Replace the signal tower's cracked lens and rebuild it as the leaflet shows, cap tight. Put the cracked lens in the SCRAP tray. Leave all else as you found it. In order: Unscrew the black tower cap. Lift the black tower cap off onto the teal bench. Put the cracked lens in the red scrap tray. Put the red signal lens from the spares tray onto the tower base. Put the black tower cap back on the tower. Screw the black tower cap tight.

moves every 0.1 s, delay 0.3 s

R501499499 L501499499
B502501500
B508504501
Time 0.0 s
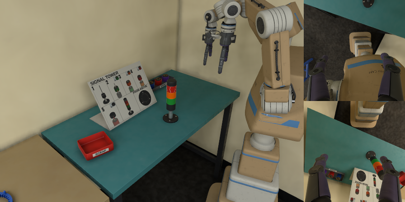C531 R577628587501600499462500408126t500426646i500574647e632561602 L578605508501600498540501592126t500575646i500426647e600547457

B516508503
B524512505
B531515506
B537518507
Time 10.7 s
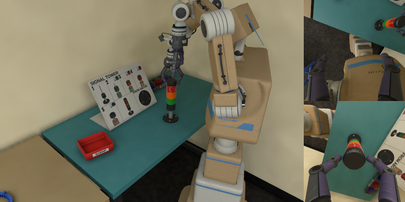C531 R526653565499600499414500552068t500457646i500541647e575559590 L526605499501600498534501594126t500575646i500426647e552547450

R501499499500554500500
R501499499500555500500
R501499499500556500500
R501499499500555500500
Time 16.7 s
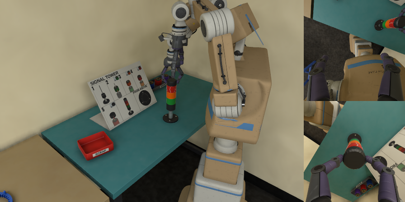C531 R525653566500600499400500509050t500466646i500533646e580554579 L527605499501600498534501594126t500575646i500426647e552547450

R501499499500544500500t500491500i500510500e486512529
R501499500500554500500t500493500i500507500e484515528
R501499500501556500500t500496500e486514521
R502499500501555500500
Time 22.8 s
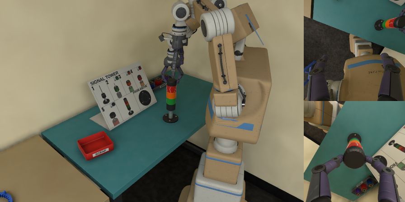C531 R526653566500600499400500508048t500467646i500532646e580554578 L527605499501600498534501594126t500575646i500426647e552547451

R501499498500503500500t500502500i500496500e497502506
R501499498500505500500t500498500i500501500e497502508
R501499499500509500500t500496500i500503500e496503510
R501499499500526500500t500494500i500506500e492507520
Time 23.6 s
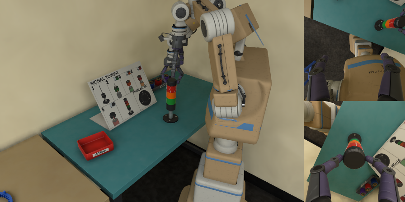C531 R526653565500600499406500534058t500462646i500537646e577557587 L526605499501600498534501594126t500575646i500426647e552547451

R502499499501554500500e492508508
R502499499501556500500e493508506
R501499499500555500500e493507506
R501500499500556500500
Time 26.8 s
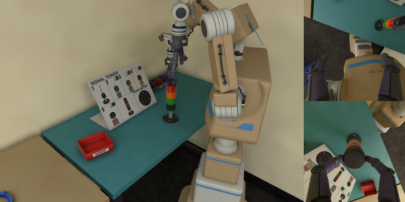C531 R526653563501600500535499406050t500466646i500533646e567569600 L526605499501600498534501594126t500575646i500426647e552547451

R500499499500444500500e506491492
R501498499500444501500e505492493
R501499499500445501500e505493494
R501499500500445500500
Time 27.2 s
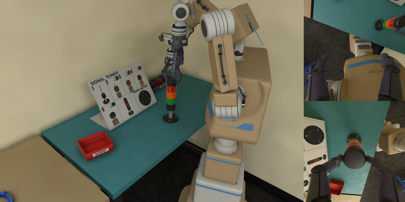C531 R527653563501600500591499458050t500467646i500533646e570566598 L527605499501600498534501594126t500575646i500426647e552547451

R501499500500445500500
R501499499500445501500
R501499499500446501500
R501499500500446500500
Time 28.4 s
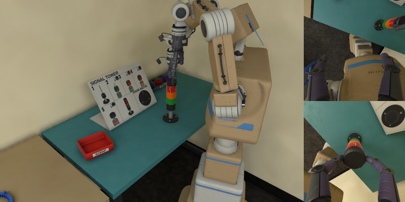C531 R527652566499600500462500592050t500467646i500533646e574560593 L526605499501600498534501594126t500575646i500426647e552547451

R501499499500454500500
R501499500500464500500
R501500499500470500500e509490477
R501499499500475500500e515485461
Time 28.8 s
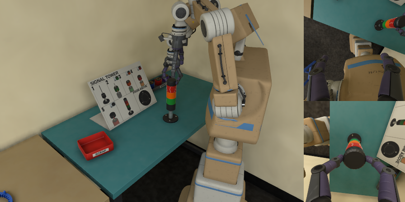C531 R526652566499600500409500542050t500467646i500533646e575559590 L526605499501600498534501594126t500575646i500426647e552547451

R501496499500486500500e511490470
R501495499e504497490
R501494500e502499499
R501494500e501500500
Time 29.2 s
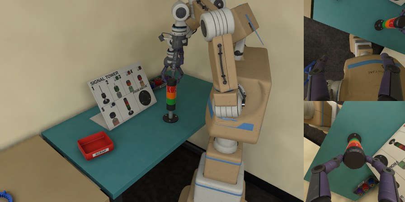C531 R526652565500600500400500509049t500467646i500533646e580554579 L527605499501600498534501594126t500575646i500426647e552547451

R501496500500500500500
hold
hold
hold
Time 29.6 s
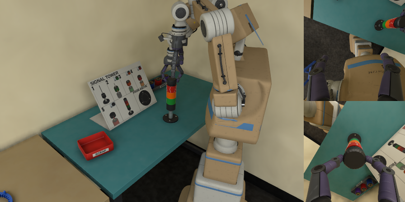C531 R525651565500600499400500509049t500467646i500533646e581554579 L526605499501600498534501594126t500575646i500426647e552547451

R501489500 L501503506500495499500t500491500i500510500
R501480503500502500500 L501508513499488497500t500488500i500512500e492503512
R499480514500511500500 L501514522499480495500t500489500i500511500e487505517
R496487526500521500500 L501518528499474494500t500492500i500510500e482508518
R491496538500530500500 L500521533500471494500t500493500i500511500e475512518
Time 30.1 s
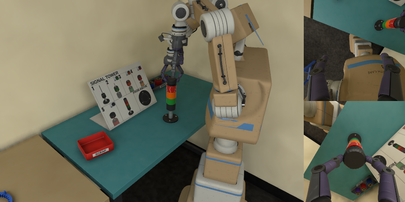C531 R525648565500600499400500509049t500467646i500533646e583553579 L526606501502600498530501596122t500570647i500431647e551548453

R489504544500537500500 L500522535501470494500t500494500i500511500e472514517
R490512544500540500500 L500521535502470494500t500494500i500509500e469517516
R493517540501541500500e483520537 L501520534503470494500t500494500i500504500e469518514
R496524531501541500500e480527540 L501520533504469494500t500493500i500503500e469521511
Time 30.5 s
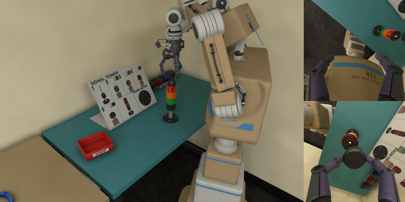C531 R523644578500600499409500542049t500467646i500533646e581555589 L527614513511599499492502600097t500558646i500445647e542552461

R497531522501542500500e478535541 L501520533505469494500t500498501i500510500
R499539513501541500500e476542538 L501520532505469494500t500500499i500501500
R500544507501540500500e477545533 L501520532506470495500t500499500
R502549502501541500500e479543524 L501520532507469495500t500498499
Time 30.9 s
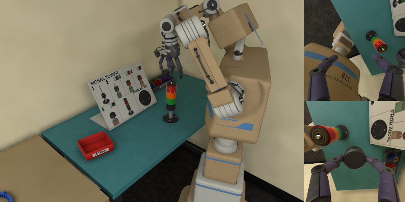C531 R520655594500600499455501589049t500467646i500533646e574565605 L527624530519598510446502584081t500550647i500452647e530560467

R502550499501541500500e481539515 L502520531507469496500t500498500
R501550497501541500500 L502521531507470497500
R500550497501540501500 L501521531507470498500
R501550499501540501500 L502520532508470498500
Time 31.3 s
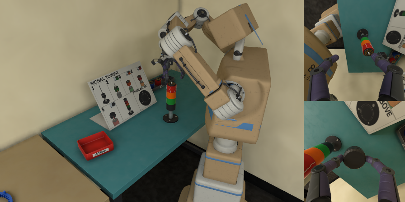C531 R521673596500600500506500600049t500467646i500533646e566583617 L527632543519595524418502557081t500550646i500452647e520571471

R501550501500538501500 L503518531508471499500
R502544501500527501500 L502513523506478500500
R503540500500516501500 L501509515504484501500
R502530499 L501504506503492501500
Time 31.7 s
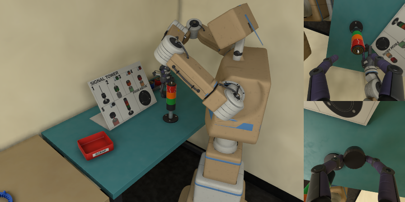C531 R521695596500600501560499580049t500467646i500533646e560599619 L528641557509592539402502518080t500549646i500452647e517579477

R500520499 L501501501
R500509498501500500500
hold
hold
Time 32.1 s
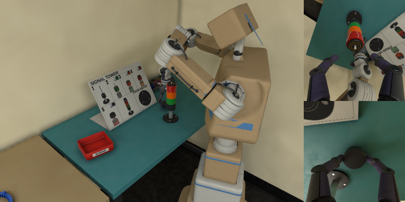C531 R521711596500600500575500566049t500467646i500533646e558609620 L528645564500590544400501499080t500549646i500452647e517581480

hold
hold
R501499499
L501498497
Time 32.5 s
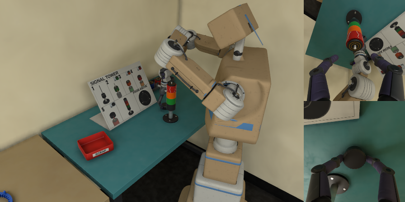C531 R521712596500600501575499566049t500467646i500533646e557609619 L528645564500590544400501499080t500549646i500452647e517581480

L501497496
hold
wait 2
R501499499500502500500t500508499i500487498 L500508500
R501499499500503500500t500501500i500499500 L499517500
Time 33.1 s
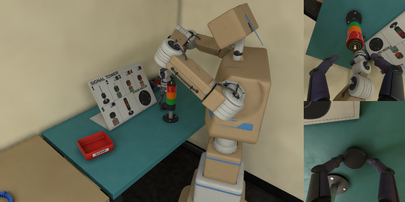C531 R521712596500600501575499566049t500467646i500533646e557609619 L528645563500590545400501499080t500549646i500452647e517581480

R500499499500503500500t500498500i500502500 L499525501
R500499499500502500500t500496500i500504500 L500528501
R501499499500502500500t500491500i500509500 L501526499
R501497498t500487500i500514500 L501520498
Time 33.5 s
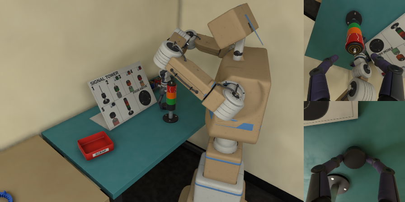C531 R521712596500600501577499563052t500466646i500534646e557609619 L527651564500590544400501499080t500549646i500452647e515585481

R501489498500501500500t500490500i500510500 L501510498
R501478498t500495500i500505500 L501503498
R501465499
R501456500500501500500
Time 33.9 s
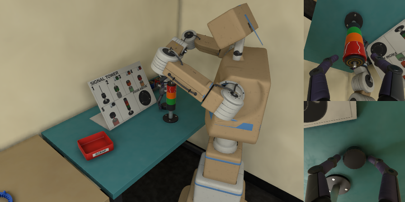C531 R521711596500600500579499562076t500454646i500546646e558609620 L527660564500590544400501499080t500549646i500452647e513590482

R500456509499505499500
R500464520498511498500e512480506
R499478530496521497500
R499492535495528497500
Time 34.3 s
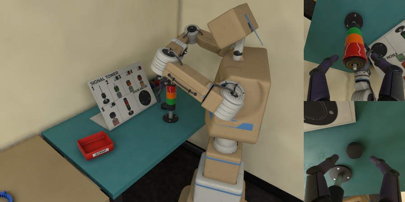C531 R521695597500600500580500560077t500453646i500547646e562599622 L527660564500590545400501499080t500549646i500452647e513591482

R499500539494531497500
R498502540494531498500
R498501540495532499500
R499500539495532500500
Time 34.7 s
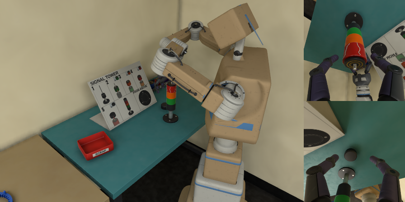C531 R520690611503600492596500527077t500453646i500547646e567599627 L527660564500590544400501499080t500549646i500452647e513591482

R499500539495532501500
R499501540495532502500
R499501539495531503500
R499500538495531503500
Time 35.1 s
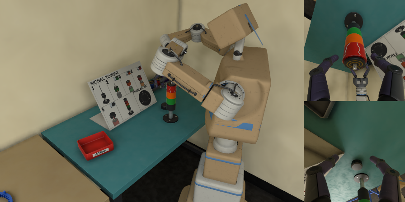C531 R518691628497598483598499480077t500453646i500547646e572604633 L527660564500590545400501499080t500549646i500452647e513590482

R499499538496531503500
R499499537496531504500
R499500537497531505500
R499501538497532505500
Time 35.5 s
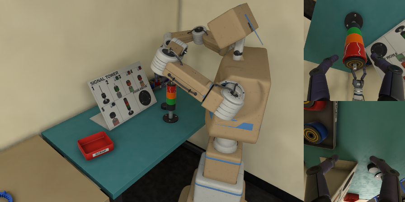C531 R516692644485597479579499439077t500453646i500547646e576609637 L527660564500590545400501499080t500549646i500452647e513590482

R499500538498532506500
R500500537498532506500
R500500536499532506500
R499501533500531506500
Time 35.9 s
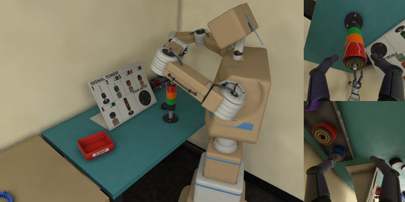C531 R514692661470594484544499410077t500453646i500547646e580613640 L527660564500590544400501499080t500549646i500452647e513590482

R499500527500525505500
R501499518500517504500
R501499508501509502500
hold
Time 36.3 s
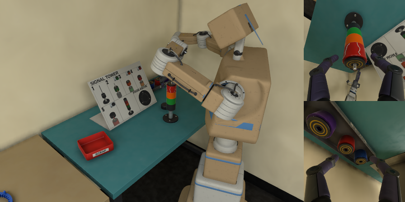C531 R513693677459591498503499400077t500453646i500547646e584617642 L527660564500590544400501499080t500549646i500452647e513591482

hold
hold
hold
hold
R501497496
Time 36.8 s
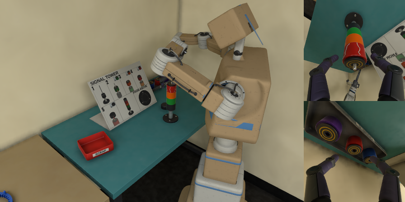C531 R512693680457590502495500400077t500453646i500547646e586618643 L527660564500590544400501499080t500549646i500452647e513591482

R501497495
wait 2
R499505498 L501499498500498500500t500498500i500502500
R496514499 L501499498500497500500t500488500i500511500
R495523500 L501499498500497500500
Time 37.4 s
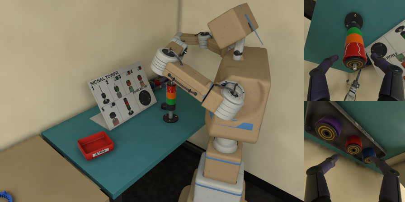C531 R512693679457590502495500400077t500453646i500547646e586618643 L527660564500590544400501499080t500549646i500452647e513591482

R495528500 L500499498500498500500i500511500
R497526500 L501499497500498500500t500489500i500512500
R500519499 L501497497500498500500t500499500i500502500
R502509498 L501489498t500493499i500509498
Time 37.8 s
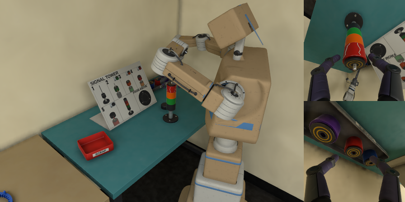C531 R510701680458591502495500400077t500453646i500547646e579624639 L527660564499590544400501495061t500539646i500461647e513590482

L500480498t500489497i500517496
L501469498t500484496i500523494
L500460498e512476496
L494463494t500485496i500522494
